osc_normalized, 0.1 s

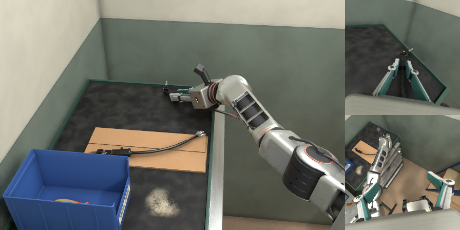R 469 99 329, 56 -4 -83, -2 -100 4, 144. L 1014 201 20, 88 7 -47, 7 -100 0, 22. Camera 185 873 732, 63 -49 -60, -62 -79 0

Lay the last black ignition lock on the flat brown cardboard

[0.000, 0.000, 0.000, 0.000, 0.000, 0.000, -1.00, 0.000, 0.001, 0.012, 0.000, 0.000, 0.000, 0.99]
